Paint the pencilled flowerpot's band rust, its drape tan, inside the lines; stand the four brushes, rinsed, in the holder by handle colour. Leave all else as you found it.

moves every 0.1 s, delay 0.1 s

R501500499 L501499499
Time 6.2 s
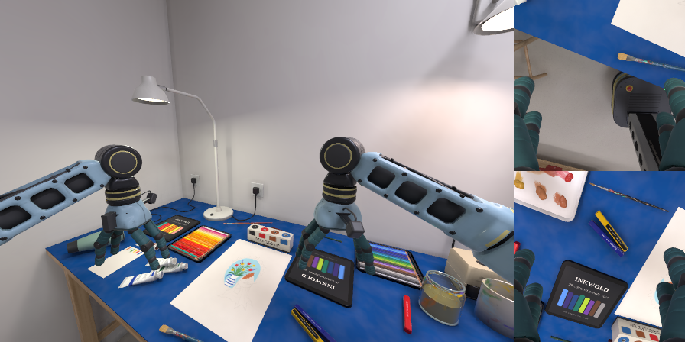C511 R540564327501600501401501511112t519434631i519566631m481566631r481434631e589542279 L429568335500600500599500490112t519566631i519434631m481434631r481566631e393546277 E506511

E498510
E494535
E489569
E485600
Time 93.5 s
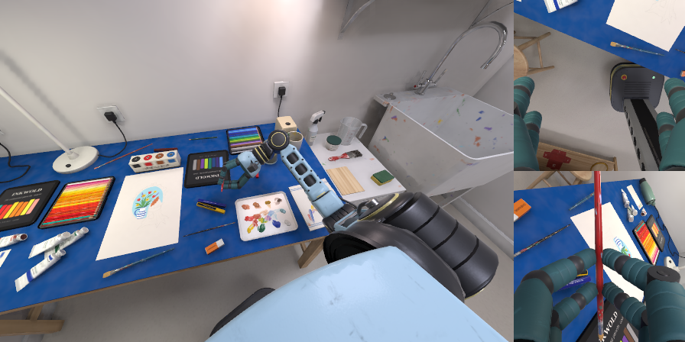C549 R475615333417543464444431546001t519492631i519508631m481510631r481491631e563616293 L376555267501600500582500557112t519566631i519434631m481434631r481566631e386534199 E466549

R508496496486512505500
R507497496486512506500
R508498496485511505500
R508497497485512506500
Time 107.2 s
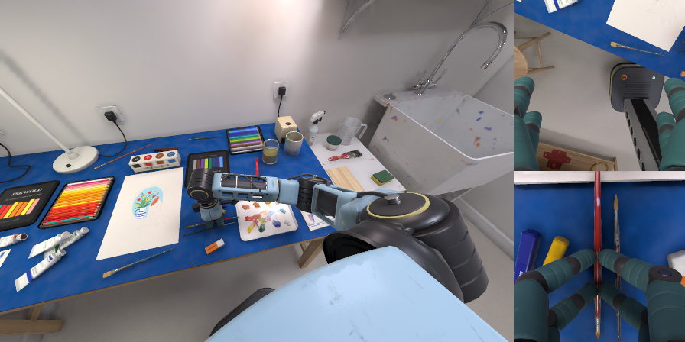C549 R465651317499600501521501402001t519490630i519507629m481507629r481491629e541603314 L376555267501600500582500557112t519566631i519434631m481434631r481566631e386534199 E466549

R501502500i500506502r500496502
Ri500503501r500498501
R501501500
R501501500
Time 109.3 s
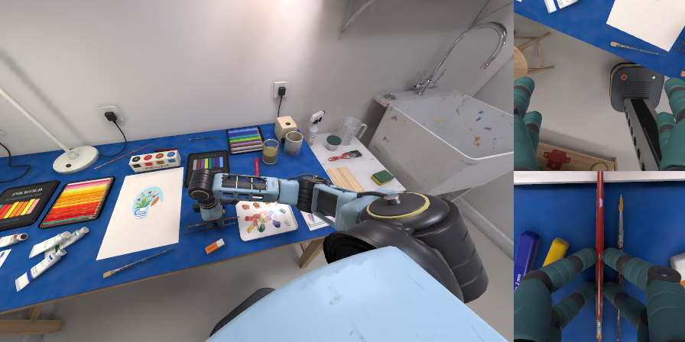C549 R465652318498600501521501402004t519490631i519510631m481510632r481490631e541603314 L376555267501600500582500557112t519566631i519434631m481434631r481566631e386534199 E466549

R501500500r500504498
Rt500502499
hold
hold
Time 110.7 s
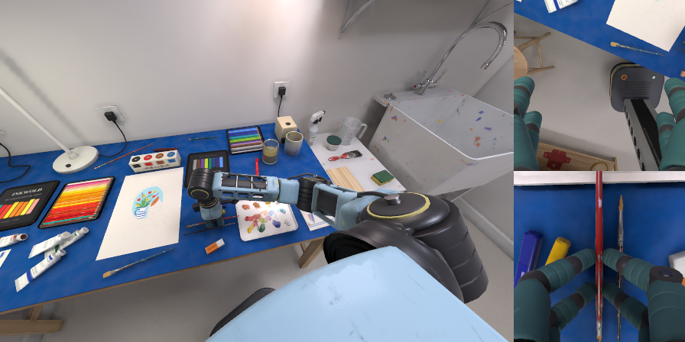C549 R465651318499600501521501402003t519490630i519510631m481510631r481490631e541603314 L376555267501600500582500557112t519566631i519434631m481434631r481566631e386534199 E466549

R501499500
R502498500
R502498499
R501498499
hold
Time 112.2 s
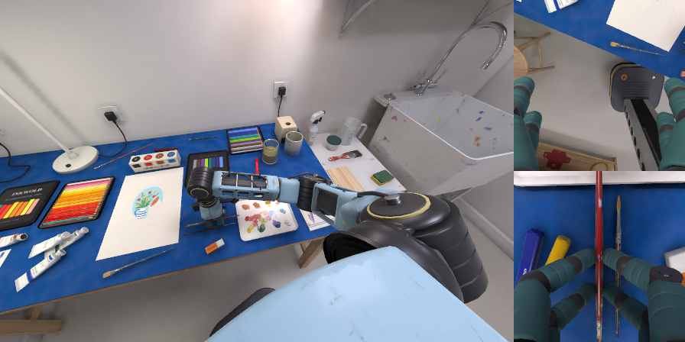C549 R465649317498600501521501402003t519490630i519510631m481510631r481490631e541603314 L376555267501600500582500557112t519566631i519434631m481434631r481566631e386534199 E466549

R501498500
R501498500
hold
R501498499
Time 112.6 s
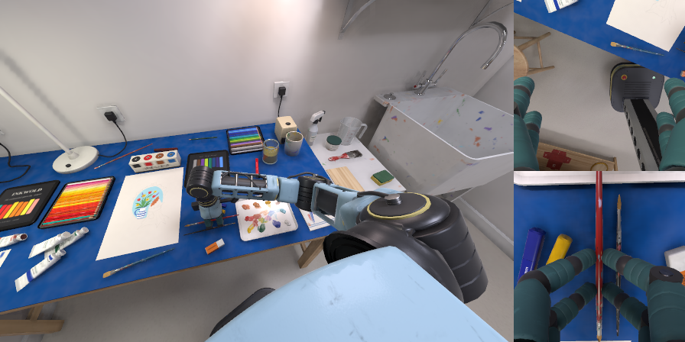C549 R465649318499600501521501402003t519490630i519510631m481510631r481490631e541603314 L376555267501600500582500557112t519566631i519434631m481434631r481566631e386534199 E466549

hold
R501498499
R501498499
hold
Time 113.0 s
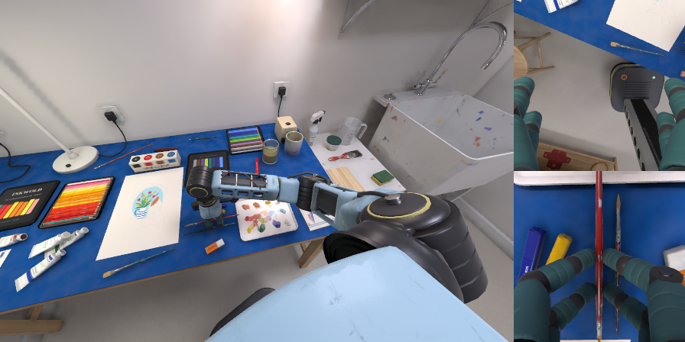C549 R465648317499600501521501402003t519490630i519510631m481510631r481490631e541603314 L376555267501600500582500557112t519566631i519434631m481434631r481566631e386534199 E466549

R501498499
hold
hold
R501499500
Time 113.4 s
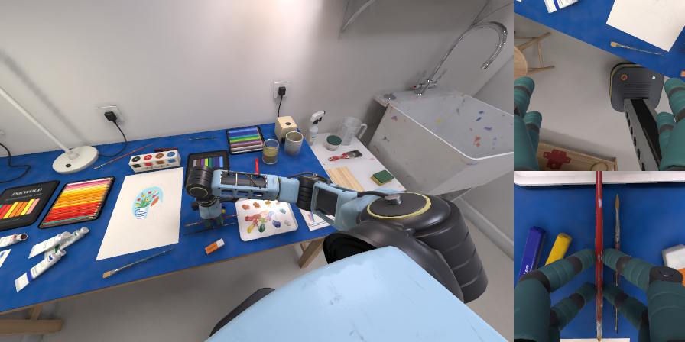C549 R465648317499600501521501402003t519490630i519510631m481510631r481490631e541603314 L376555267501600500582500557112t519566631i519434631m481434631r481566631e386534199 E466549

hold
hold
hold
R502499500499501500500
R502498501498502501500
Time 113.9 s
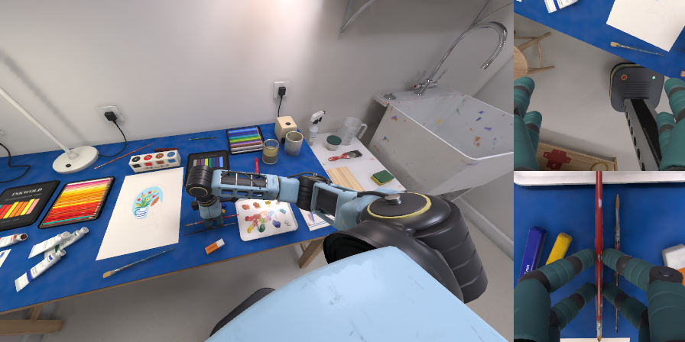C549 R465648317499600501520501402003t519490630i519510631m481510631r481490631e541602314 L376555267501600500582500557112t519566631i519434631m481434631r481566631e386534199 E466549

R503498502497503502500
R503497504496504503500
R503497504495506504500
R504497504494506504500t500503499i500497499m500496499
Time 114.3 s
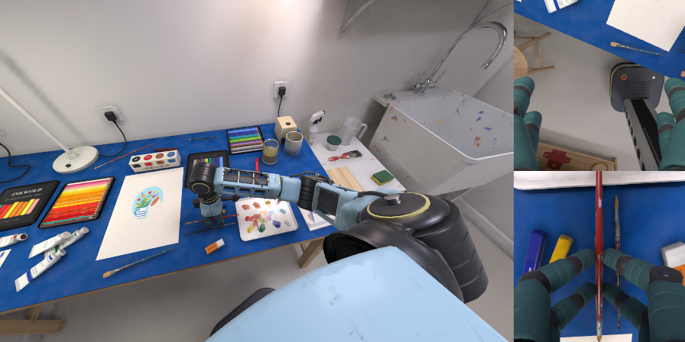C549 R466647318496600497516497401003t519490630i519510631m481510631r481490631e543603314 L376555267501600500582500557112t519566631i519434631m481434631r481566631e386534199 E466549

R503497504494507504500
R503497504493507504500
R502497505493507504500
R503497504493507504500
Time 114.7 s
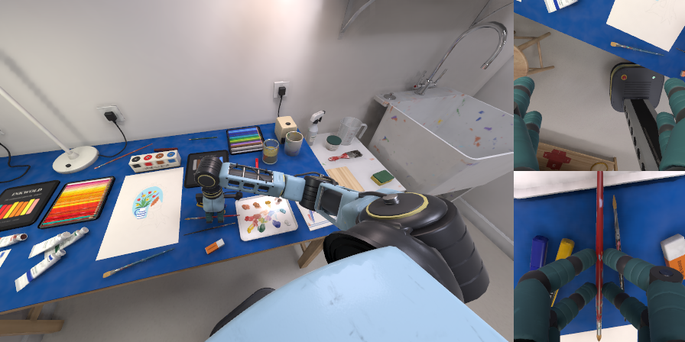C549 R466646319491599489508490401003t519491630i519510631m481510631r481490630e545603314 L376555267501600500582500557112t519566631i519434631m481434631r481566631e386534199 E466549

R503497504494507504500
R503497504494507504500
R502497504494507504500
R502496504493507503500
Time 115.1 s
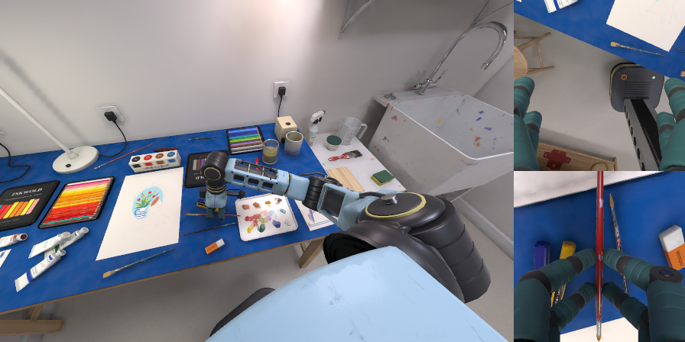C549 R466645321485597483501483401003t519491630i519510631m481510631r481490630e548604314 L376555267501600500582500557112t519566631i519434631m481434631r481566631e386534199 E466549

R503496504493507503500
R503496504493507503500
R503497503493507503500
R503496503493507503500
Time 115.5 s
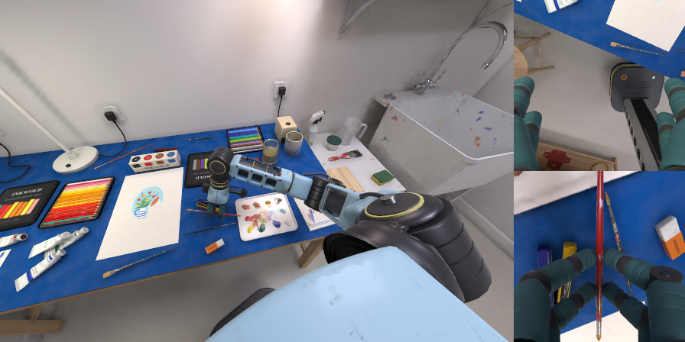C549 R467644322480595477493475403003t519491630i519510631m481510631r481490630e550604313 L376555267501600500582500557112t519566631i519434631m481434631r481566631e386534199 E466549

R502497503493507503500
R502497504494506503500
R502498503495505502500
R502498502497504501500
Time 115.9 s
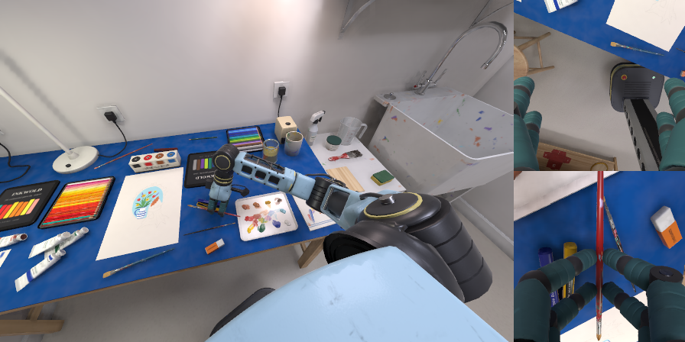C549 R467643323475593471487468406003t519491630i519510631m481510631r481490630e551604313 L376555267501600500582500557112t519566631i519434631m481434631r481566631e386534199 E466549

hold
hold
hold
R502499501500501500500
R503499503
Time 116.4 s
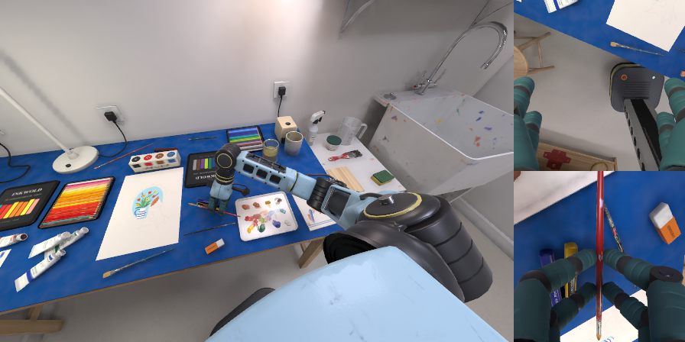C549 R467643323475592470485466407003t519491630i519510631m481510631r481490630e551605313 L376555267501600500582500557112t519566631i519434631m481434631r481566631e386534199 E466549

R504499505501503499500
R505500508502505497500
R506500511503507496500
R507499513503508495500
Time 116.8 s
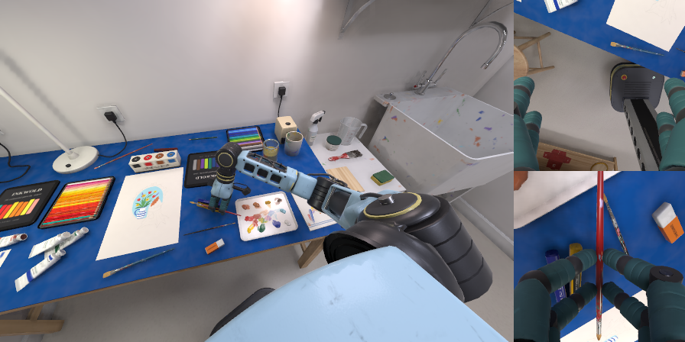C549 R468643325475593473481468407003t519491630i519510631m481510631r481490630e552604313 L376555267501600500582500557112t519566631i519434631m481434631r481566631e386534199 E466549

R507499514504508495500
R507499514504508495500
R506500514504508495500
R506500514504509495500
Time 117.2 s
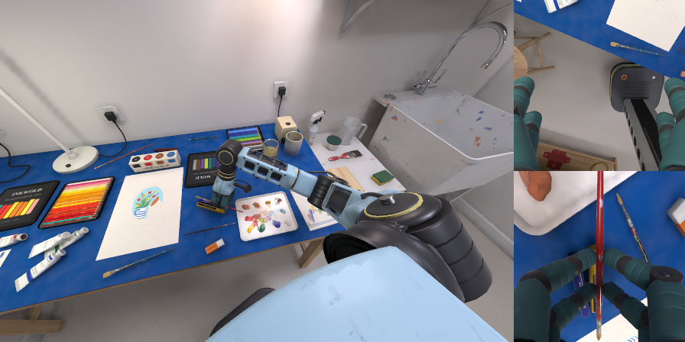C549 R471643330478595478471473408003t519491630i519510631m481510631r481490630e552603314 L376555267501600500582500557112t519566631i519434631m481434631r481566631e386534198 E466549

R505500514504509495500
R505501513504509495500
R506501512503508495500
R506500511503508495500
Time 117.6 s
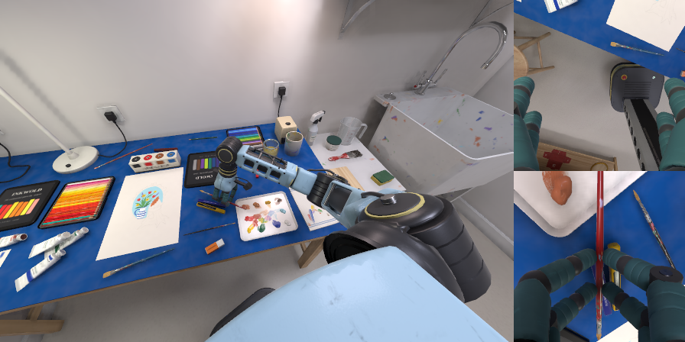C549 R472643335482597485460479411003t519491630i519510631m481510631r481490630e551602315 L376555267501600500582500557112t519566631i519434631m481434631r481566631e386534198 E466549

R506499512504508495500
R505500512504509495500
R504501511504509495500
R504501510504509495500
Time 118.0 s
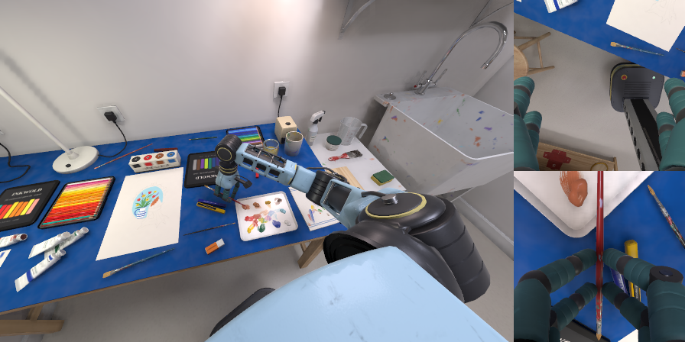C549 R474643340487599490450485415003t519491630i519510631m481510631r481490630e550601316 L376555267500600500582500557112t519566631i519434631m481434631r481566631e386534198 E466549

R505500511504508495500
R505500511504508495500
R505502511503508495500
R505503511503509495500
